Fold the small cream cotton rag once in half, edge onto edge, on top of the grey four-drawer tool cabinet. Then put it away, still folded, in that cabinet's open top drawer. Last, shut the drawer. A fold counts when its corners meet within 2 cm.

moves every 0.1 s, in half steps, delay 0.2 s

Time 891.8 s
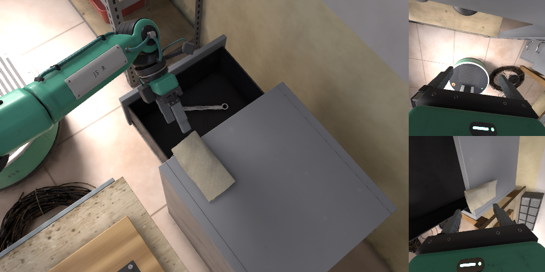C570 R495701332542567439542426448076e416636296 L398665465500600500560500420110e323623520

R501536496481496482500
R501524496488498488500e517496528
R500510498
R498502500498500498500
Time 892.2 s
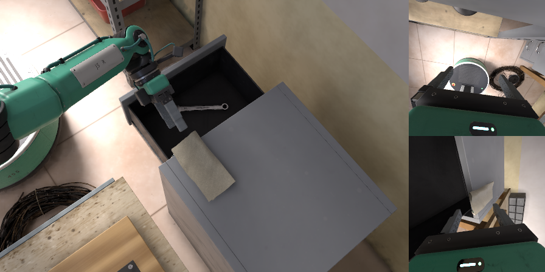C570 R495708331552551432531414459076e420635301 L398665465500600500560500420110e323623520

R498498500
hold
hold
hold
R504504491500500500466
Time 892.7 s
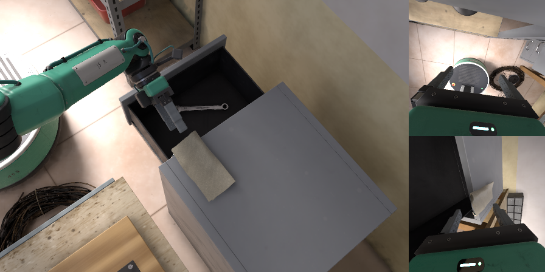C570 R495709331553550431530413460076e420635302 L398665465500600500560500420110e323623520

R512510482
R515512476
R514512478
R514512480
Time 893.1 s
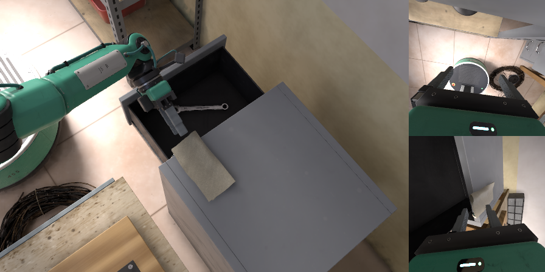C570 R497711328552550431530413460042e420637301 L398665465500600500560500420110e323623520

R512510482
R506506489
R501500496
hold
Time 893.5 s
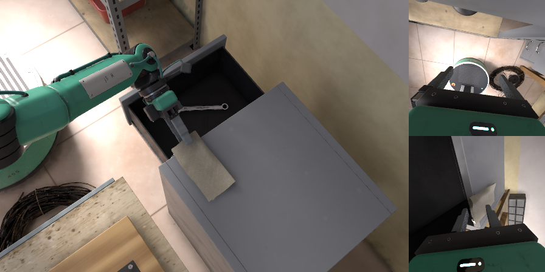C570 R500714324552550431530413460042e420639300 L398665465500600500560500420110e323623520

hold
R496496499500500500460
R498496500500500500460
R498498500500500500462
hold
